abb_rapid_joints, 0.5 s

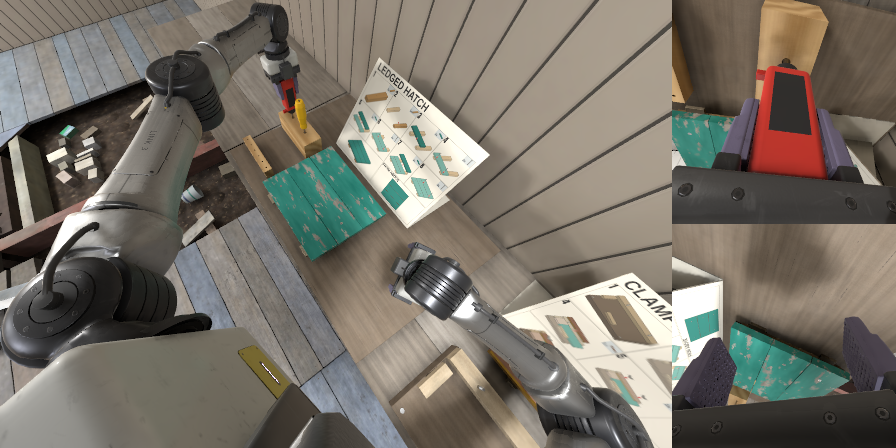R joints 59 25 -75 129 50 -99 -12, 384 -22 191, 28 17 -94, -92 -22 -31, 94. L joints 83 49 -91 32 98 -87 57, 605 598 201, -3 -11 -99, 96 -27 0, 42. Torso joints 343. Base. Head 41 68. Camera 203 37 707, 28 25 -93, 66 -75 0
T_ROB_R: MoveAbsJ [58.6,25.0,-74.7,129.4,50.3,-99.4,-11.7], vmax, fine, tool0;
T_ROB_R: g_MoveTo 94.0;
T_ROB_L: MoveAbsJ [83.5,48.6,-90.9,32.0,98.3,-86.5,57.3], vmax, fine, tool0;
T_ROB_L: g_MoveTo 41.8;
Set_torso [343.4];
Set_base [0.0,0.0,0.0];
Set_head [41.2,67.8];

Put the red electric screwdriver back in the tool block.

T_ROB_L: MoveAbsJ [83.5,48.5,-91.0,31.8,98.2,-86.5,57.2], vmax, fine, tool0;
T_ROB_L: g_MoveTo 65.8;
Set_base [0.1,0.0,0.0];
